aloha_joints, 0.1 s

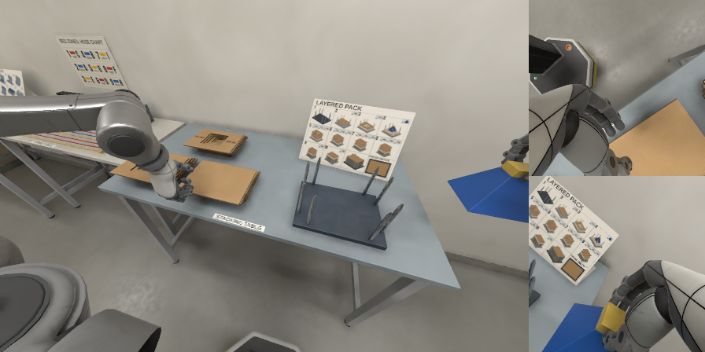R joints 58 107 -46 127 78 -59 52, 567 -451 310, 11 -1 -99, 99 -6 11, 32, tips 14 26 134, 26 74 135, 8 74 136, -11 46 60. L joints 72 101 -65 134 -89 71 50, 456 338 197, 82 -4 -58, 58 -2 82, 38, tips 14 -24 134, 26 -78 135, 7 -78 135, -11 -44 71. Torso joints 695. Base. Head 14 41. Camera 136 20 552, 73 19 -66, 25 -97 0
[1.257, 1.761, -1.137, 2.335, -1.557, 1.243, 0.880, 0.36, 0.014, -0.024, 0.134, 0.026, -0.078, 0.135, 0.007, -0.078, 0.135, -0.011, -0.044, 0.071, 1.019, 1.860, -0.804, 2.212, 1.360, -1.034, 0.904, 0.31, 0.014, 0.026, 0.134, 0.026, 0.074, 0.135, 0.008, 0.074, 0.136, -0.011, 0.046, 0.060, 0.695, 0.000, 0.000, 0.000, 0.250, 0.721]

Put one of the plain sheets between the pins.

[1.228, 1.741, -1.152, 2.336, -1.601, 1.219, 0.899, 0.36, 0.014, -0.024, 0.134, 0.026, -0.078, 0.135, 0.007, -0.077, 0.135, -0.011, -0.044, 0.071, 1.021, 1.859, -0.802, 2.211, 1.362, -1.038, 0.903, 0.17, 0.016, 0.055, 0.125, 0.024, 0.059, 0.131, 0.006, 0.061, 0.131, -0.011, 0.045, 0.061, 0.695, 0.000, 0.000, 0.000, 0.248, 0.722]
